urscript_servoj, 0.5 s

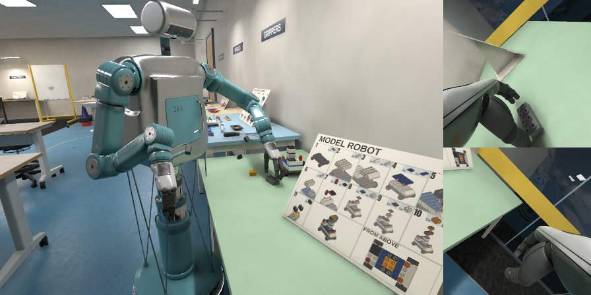R joints -9 12 0 137 -16 -96 45, 345 -328 102, 0 0 -100, 71 -70 0, 15, tips 15 26 124, 15 68 125, 7 44 74. L joints 43 56 -72 111 35 -41 30, 431 204 42, 0 0 -100, -83 56 0, 80, tips 15 1 125, 24 -94 126, 7 -94 125. Torso joints 332. Base. Camera 825 -777 458, -54 80 -27, 84 55 -4
servoj([-0.1603, 0.2180, -0.0027, 2.3908, -0.2788, -1.6776, 0.7899]) # right
rq_move(216) # right
set_thumb([0.015, 0.026, 0.124]) # right
set_index([0.015, 0.068, 0.125]) # right
set_middle([0.007, 0.044, 0.074]) # right
servoj([0.7520, 0.9851, -1.2493, 1.9337, 0.6190, -0.7202, 0.5304]) # left
rq_move(43) # left
set_thumb([0.015, 0.001, 0.125]) # left
set_index([0.024, -0.094, 0.126]) # left
set_middle([0.007, -0.094, 0.125]) # left
set_torso([0.332])
set_base([0.000, 0.000, 0.0000])

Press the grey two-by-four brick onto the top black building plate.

rq_move(217) # right
servoj([0.7142, 0.9525, -1.2558, 1.8681, 0.5798, -0.6715, 0.5281]) # left
rq_move(81) # left
set_thumb([0.015, -0.005, 0.125]) # left
set_index([0.024, -0.086, 0.126]) # left
set_middle([0.006, -0.084, 0.125]) # left
